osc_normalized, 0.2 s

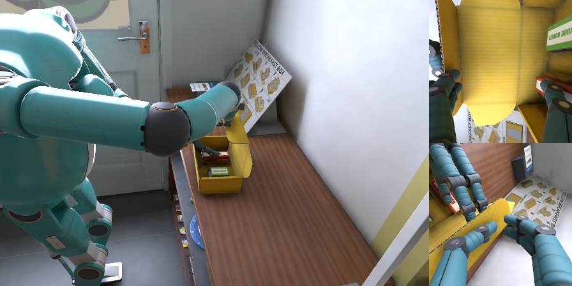R 550 58 982, 26 70 -66, 23 62 75, 10, tips 0 -14 145, 12 13 146, -12 14 146. L 520 55 879, 97 -21 -10, -9 4 -99, 126, tips 0 73 145, 12 -71 147, -12 -71 147. Base. Camera 322 -808 1533, 17 78 -61, 99 -15 8

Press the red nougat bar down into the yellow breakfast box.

[0.002, 0.003, -0.065, 0.000, 0.000, 0.000, 0.69, 0.000, 0.000, 0.000, 0.000, 0.000, 0.000, 0.000, 0.000, 0.000, -0.011, -0.001, 0.002, -0.007, -0.038, -0.008, -1.00, 0.000, 0.000, 0.000, 0.000, 0.000, 0.000, 0.000, 0.000, 0.000, 0.000, 0.000, 0.000]
